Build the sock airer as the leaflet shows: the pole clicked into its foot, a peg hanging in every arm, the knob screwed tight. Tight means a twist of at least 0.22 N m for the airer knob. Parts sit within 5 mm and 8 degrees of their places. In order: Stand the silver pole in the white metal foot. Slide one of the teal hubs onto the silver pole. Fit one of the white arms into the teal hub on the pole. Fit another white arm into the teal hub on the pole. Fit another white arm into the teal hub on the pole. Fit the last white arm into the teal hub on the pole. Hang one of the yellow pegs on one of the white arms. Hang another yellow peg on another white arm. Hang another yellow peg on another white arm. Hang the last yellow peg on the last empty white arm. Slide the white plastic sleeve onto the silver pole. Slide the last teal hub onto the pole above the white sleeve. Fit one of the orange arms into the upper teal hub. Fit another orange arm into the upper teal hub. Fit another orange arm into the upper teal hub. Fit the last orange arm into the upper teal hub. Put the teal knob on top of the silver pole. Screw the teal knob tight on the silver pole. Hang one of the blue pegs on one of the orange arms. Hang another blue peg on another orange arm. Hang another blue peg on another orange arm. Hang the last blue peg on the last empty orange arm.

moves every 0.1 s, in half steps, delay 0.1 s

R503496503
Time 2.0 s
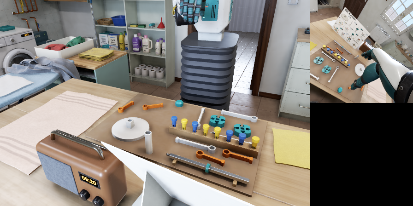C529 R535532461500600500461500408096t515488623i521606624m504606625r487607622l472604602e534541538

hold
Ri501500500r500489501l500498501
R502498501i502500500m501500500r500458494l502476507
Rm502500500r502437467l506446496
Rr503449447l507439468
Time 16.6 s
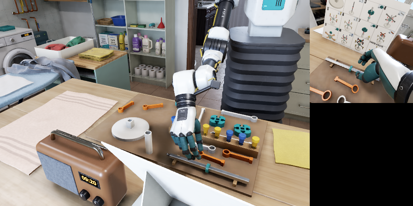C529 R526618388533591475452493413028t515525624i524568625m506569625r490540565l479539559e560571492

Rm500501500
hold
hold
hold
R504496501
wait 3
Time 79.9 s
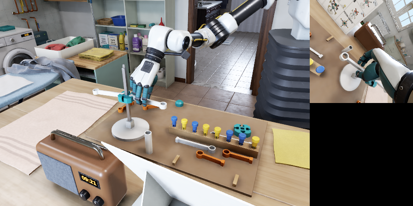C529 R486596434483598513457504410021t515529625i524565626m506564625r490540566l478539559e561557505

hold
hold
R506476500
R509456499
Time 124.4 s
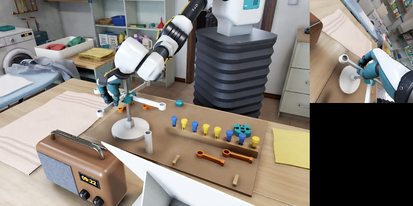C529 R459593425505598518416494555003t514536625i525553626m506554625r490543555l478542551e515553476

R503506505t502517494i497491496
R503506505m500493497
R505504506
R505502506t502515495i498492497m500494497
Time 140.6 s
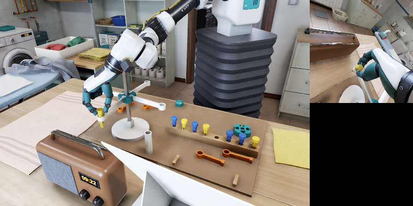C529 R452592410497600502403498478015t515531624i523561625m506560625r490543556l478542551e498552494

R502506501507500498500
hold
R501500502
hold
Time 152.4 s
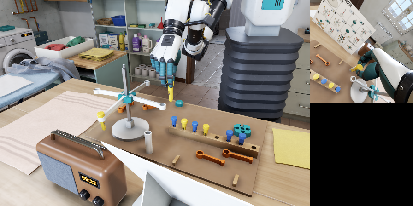C529 R505572419498600500457499410015t515532624i524563625m506560626r490542556l478542551e541570502

B505508477
hold
hold
hold
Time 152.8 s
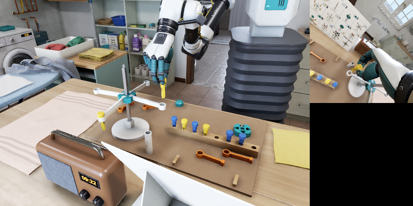C529 R502572423498600500453499412015t515532624i524563625m506560626r490542556l478542551e541570504

hold
hold
hold
Rt501509498m500494497
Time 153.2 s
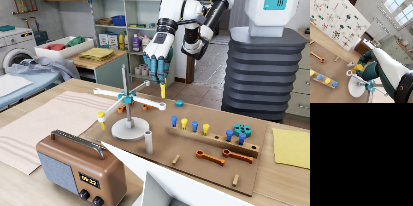C529 R502572423498600500453499412015t515532624i524563625m506560626r490542556l478542551e541570503

hold
hold
R498500512
R494508519500502500500t500510497i499496499
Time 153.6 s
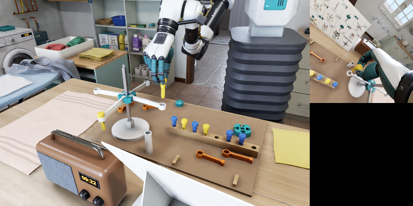C529 R502572424498600500453499412015t516531625i524562625m506560625r490542556l478542551e541570504

R495518515t500511497
R500526506
R504518499
R504506499
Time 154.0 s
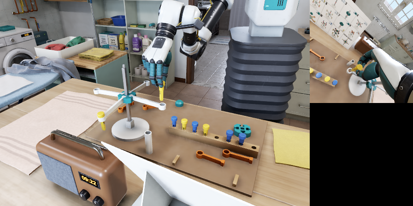C529 R501577425498600500452499412015t516531625i524563625m506560625r490542556l478542551e540572508

hold
hold
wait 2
R502498501499500502500
R504504499503498505500
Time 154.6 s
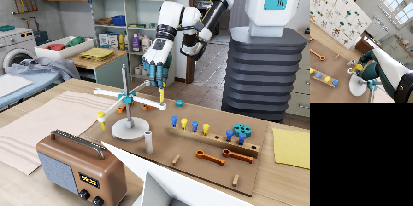C529 R501577425498600500452499412015t516531625i524563625m506560625r490542556l478542551e540572508

R504508499503496505500
R504508499
R501508502
R503508503
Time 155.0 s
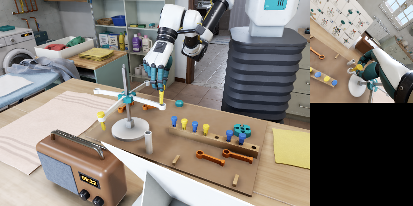C529 R501579425496600501454499411015t516531625i524563625m506560625r490542556l478542551e542573508

R501508502499500498500
R503508503497500497500
R501508502497500497500
R501510502499500496500i499495499
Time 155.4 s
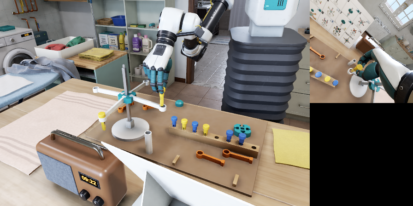C529 R501581425497600499454498411015t516531625i524563625m506560625r490542556l478542551e541574510

R501512502499500496500t500512496i499494498
R502494501499500502500t500513496m499493497
hold
hold
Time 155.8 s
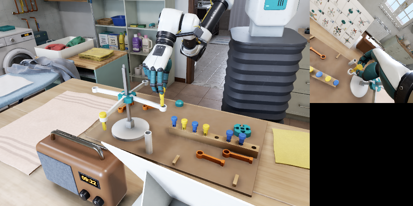C529 R501581425498600499454498411015t516532624i524563625m506560625r490542556l478542551e541573510

hold
hold
hold
R504486501502500501500
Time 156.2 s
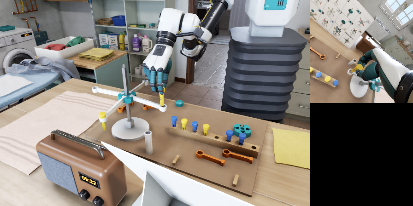C529 R501581425498600499454498411014t516532624i524563625m506560625r490542556l478542551e541573510

R502478501t499508498i499496499m500496499r500501499
R501474502
R503478503
R503484503m500495498
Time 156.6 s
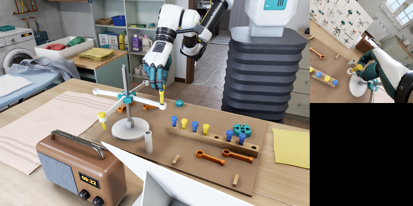C529 R501578425498600500454499411015t515532624i523563625m506561626r490543556l478542551e540572508

R503490503
hold
hold
hold
R501498502497500497500
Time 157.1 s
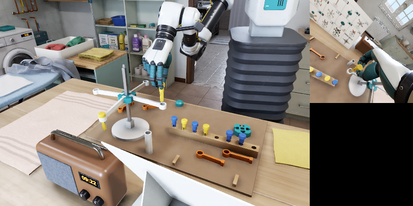C529 R501577425498600500454499411015t515531624i523563625m506561626r490543555l478542551e540572508

R498498506492500491500
R496500507490500486500
R493500508488498484500
R493500508488498484500
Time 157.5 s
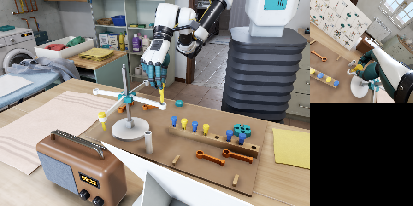C529 R500578426506600494454497411015t515531624i523563625m506561626r490543555l478542551e535571514

R495502509488498484500
R498504508490500486500t501510498i499495499m500494498
R501506504
R501506502
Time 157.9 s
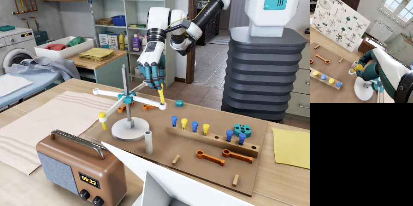C529 R499579427515598488454495411015t515531625i523562625m506560626r490543555l478542551e530569521

R499506502t500510497
R498504501
R499500502503500505500
R503498503505500510500
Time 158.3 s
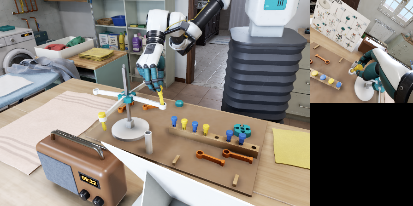C529 R498581427514598488454496411015t515531625i523562625m506560626r490543555l478542551e530570522

R509496499506500514500
R514496496507500517500
R516498495509500517500
R516498496508500515500
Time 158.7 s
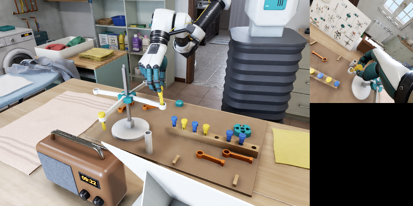C529 R500581427503600493455495411015t515531624i523562625m506560626r490543555l478542551e535573517

R514502496507500512500
R511504497505500510500
R509504499503500505500
R506506502498500499500
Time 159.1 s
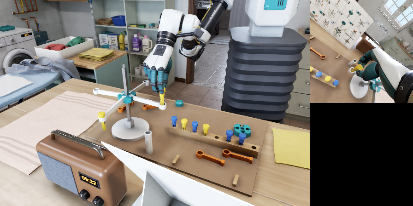C529 R501582426497600497455496411015t515531624i523562625m506560626r490543555l478542551e540575513

R503508503497500495500
R501510502496500493500
R501508502496500493500
R501510502
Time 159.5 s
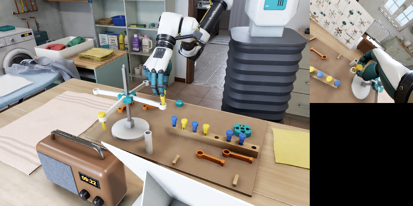C529 R501585426501600495455496411015t515531624i523562625m506560626r490543555l478542551e539575516

R502508501499500498500
R504510501499500498500
R503510503499500498500
R503510503499500498500
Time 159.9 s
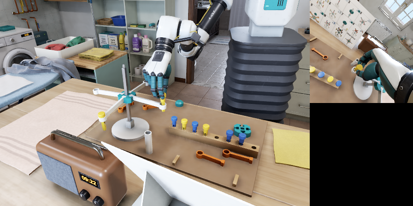C529 R502587426503600494455496411015t515531624i523562625m506560626r490543555l478542551e539575517

R501508502
R504508501
R504506501
R504504499501500502500
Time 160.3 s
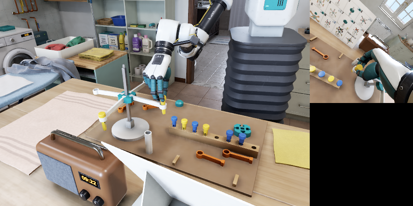C529 R502590426504600494455496411015t515531624i523562625m506560626r490543555l478542551e539576518

R504502501502500507500
R504502501502500507500
R504504499504500507500
R505506497504500507500
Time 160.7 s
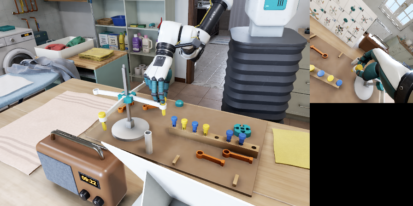C529 R502591426500600496455496411015t515531624i523562625m506560626r490543555l478542551e541577517

R505506497504500507500
R506506500504498507500
R504506501502500507500
R504506501502500507500
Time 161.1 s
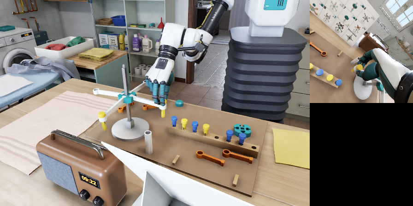C529 R502593426495600498455496411015t515531624i523562625m506560626r490543555l478542551e544579515

hold
R504498501
hold
hold
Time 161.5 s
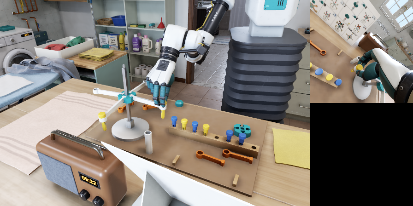C529 R502594426493600499456496410015t515531624i523562625m506560626r490543555l478542551e545579515

Rt501508498m500495498
Rt500503499i500498499m500498499
R502494501t500499500i500501500m500501500
Rt500497500i500503500m500503500
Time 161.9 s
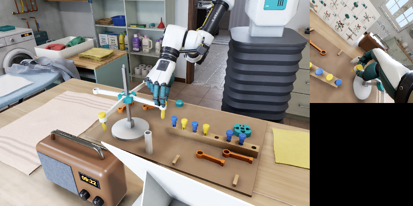C529 R502594426493600499456496411017t515530625i523563625m506561626r490543555l478542551e545579515

Rt500496500i500505500m500505500
Rt500489500i500511500m500513500r500498504l501498502
Rt500492500i500508500m500510500r500499503l500499503
Rr500498507l501498506
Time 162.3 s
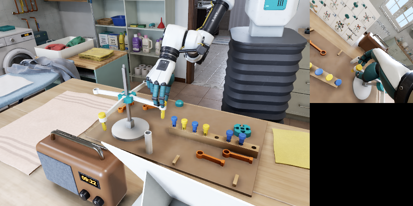C529 R502594426493600499456496411036t515522625i523572625m506572626r490542558l478540553e545579515

Rr500499504l500500504
Rl500500502
Rr500500502l500500502
Rr500500502
Rr500500502
Rr500500502l501500501
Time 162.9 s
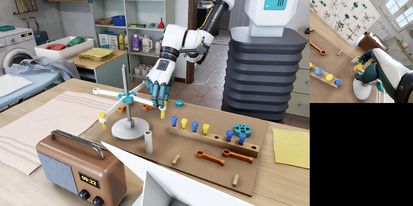C529 R502594426493600499456496411038t515520625i523573625m506573626r490541565l478540559e545579515

Rr500500502
hold
R501490502l500499501
R501470502
R505450504
R511436505500496500500
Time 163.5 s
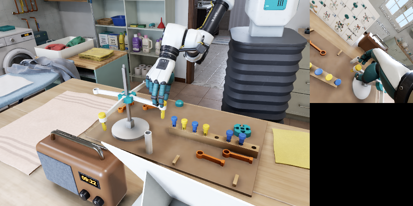C529 R502590426493600499456496411038t515520625i523573625m506573626r490540566l478539560e544578514

R529440509501492498500
R557458517501486496500
R581494523502480494500
R583542523504474495500
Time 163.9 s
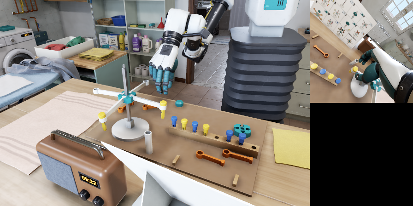C529 R509581428495600499462497408038t515520625i523573625m506573626r490540566l478539560e545578514

R568580518504472493500
R540604512502474492500
R517596505502480494500
R505572504501488496500
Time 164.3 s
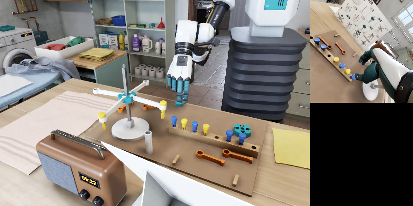C529 R521598431499600500479500402038t515520625i523573625m506573626r490540566l478539560e550584523

R504540501499494498500
R502516501
hold
hold
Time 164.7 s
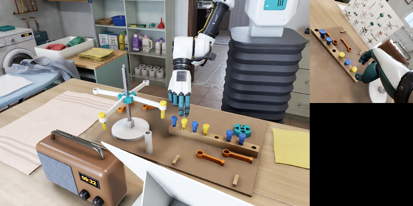C529 R521606431501600500483500401038t515520625i523573625m506573626r490540566l478539560e550585525

R504512499
R505528497501500502500
R506538495
R506538495
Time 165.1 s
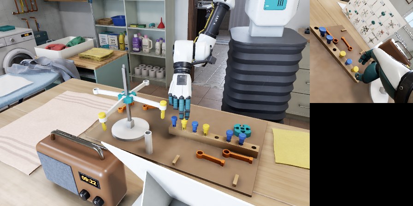C529 R522611431500600501483500401038t515520625i523573625m506573626r490540566l478539560e553586525

R505532497
R504524499
hold
hold
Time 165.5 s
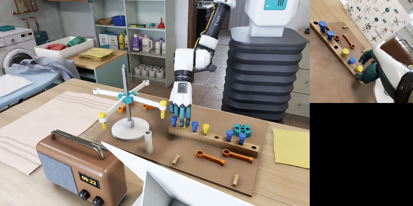C529 R522617430500600501483501401038t515520625i523573625m506573626r490540566l478539560e555587525

R502496501
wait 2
Rt500506500i500496500m501494499
hold
Ri500496500m500494500
Rt500505500i500496500m500495500
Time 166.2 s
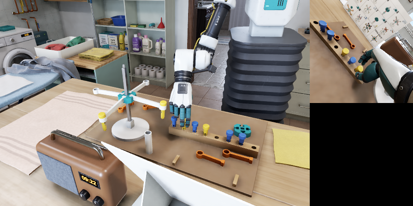C529 R522617430500600500483500401029t515525625i523570625m507568625r490540566l478539560e555587525

Rt500505500i500496500m500495500
Rt500505500i500496500m500494500
Rt500505500i500496500m500495500
Rt500500499i500496500m500500499
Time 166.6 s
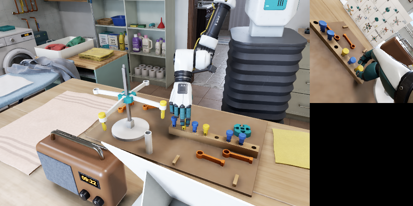C529 R522617430500600500483500401020t515529625i523565625m507563626r490540566l478539560e555587525

Rt500500499i500496500m500501499
Ri500495500
Ri500495500
Ri500495500
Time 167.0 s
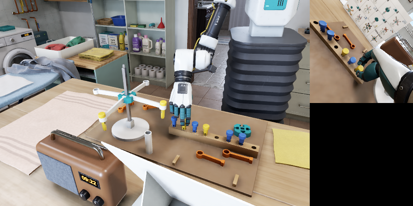C529 R522617430500600500483500401018t515529624i523560625m507564625r490540566l478539560e555587525

Ri500499500
Rt501505499i500499499m500498499r500500499l501500499
Rt501507499i500499499m500497499r500500497l501500497
Ri500498499
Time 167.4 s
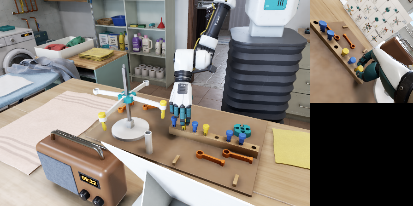C529 R522617430500600500483500401016t515529624i524559625m507563625r490540565l479539559e555587525

Rt500506499i499496499m500497499r500500497l501500497
Rt500507498m499496499r500500497l501500497
Rt500508498
Ri499495499m500495499r500500497l500500498
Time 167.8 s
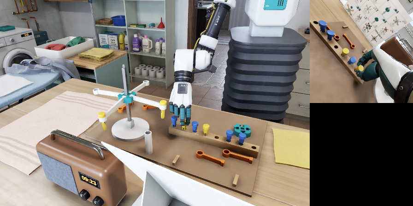C529 R522617430500600500483500401015t515531624i524558625m506563625r490540561l479539555e555587525

Rt501508498r500501497l500500498
R504486501l500501498
R504466501
R502446501500496500500r500501498l500501499
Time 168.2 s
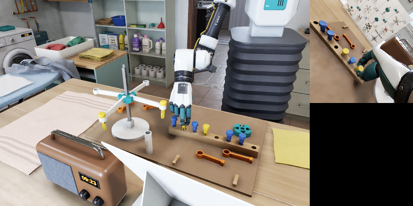C529 R522616430500600501483500401014t515531624i523558626m507562625r490541558l479539553e554587525

R500434500500488500500
R499422502498474499500
R500412508498454499500r499501499l500501499
R497406511498438499500
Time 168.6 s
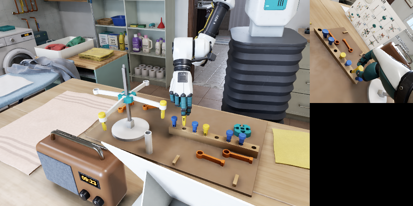C529 R522602430500600500496499400014t515531624i523558626m507562625r490542557l479540552e545582524

R490406512498428499500t501511497i499495498m499495498l500501499
R487408515498424499500t501512497i499494498m499494498r500501499
R485410521499422498500m499494497
R481412530499422498500
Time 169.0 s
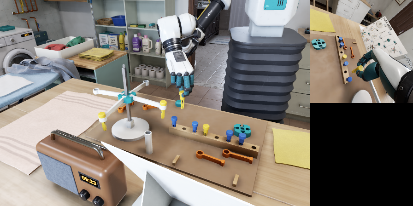C529 R519584433500600498545499411014t515531624i523557625m506562625r490543556l478541551e528568521

R469414539497424497500
R456416556496430499500
R444422575498442499500
R432442594501460498500
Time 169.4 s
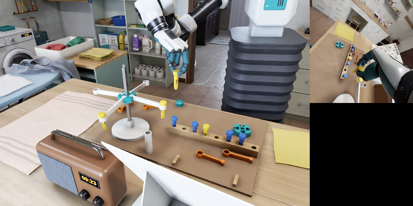C529 R512567442501600497583497444013t515531624i524557625m506562625r490543556l478541551e518553520

R421464608
R416492612
R414516612500500500500
R428536593
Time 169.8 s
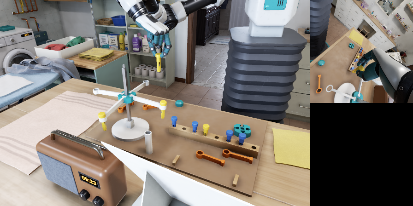C529 R496563463502600497589496455013t515531624i524557625m506562625r490543556l478541551e507537541

R451552565
R475558534
R492550514
R501532502t500512496
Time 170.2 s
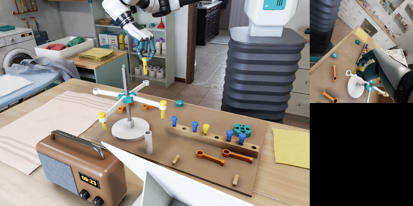C529 R486574475503600497589496455013t515531624i524557625m506562625r490543556l478541551e506532550

R504514499
hold
hold
hold
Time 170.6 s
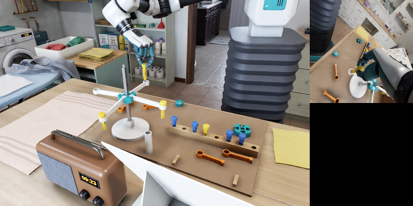C529 R486577475502600497589496455013t515532624i524557625m506562625r490543556l478541551e506533550

R504498501502500499500
R506502502505498497500
R506506502505498497500
R506506502
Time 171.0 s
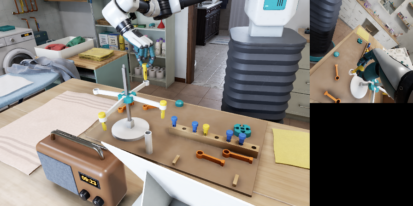C529 R486578475504600499590496456013t515532624i524557625m506562625r490543556l478541551e507535548

R504508501502500499500
R504508501502500499500
R504508499504500499500
R502508499504500499500
